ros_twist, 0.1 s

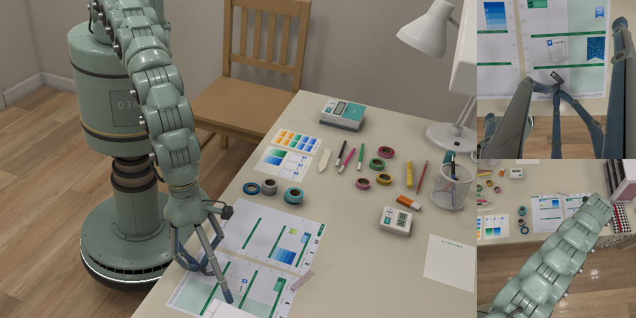R 686 23 17, 11 11 -99, -16 -98 -13, 5, tips 0 -8 190, 137 -44 167, 6 8 191, -5 6 191, -134 -44 170. Camera 1366 -188 807, -75 32 -58, 36 93 4

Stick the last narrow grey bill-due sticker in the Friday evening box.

twist: {linear: {x: 0.000, y: 0.000, z: 0.000}, angular: {x: 0.00, y: 0.00, z: 0.00}}
gripper: {position: 0.000}
thumb: {thumb_x: 0.000, thumb_y: 0.050, thumb_z: -0.020}
index: {index_x: -0.056, index_y: 0.022, index_z: 0.053}
middle: {middle_x: -0.023, middle_y: -0.035, middle_z: -0.009}
ring: {ring_x: 0.031, ring_y: -0.031, ring_z: -0.009}
little: {little_x: 0.041, little_y: 0.017, little_z: 0.032}
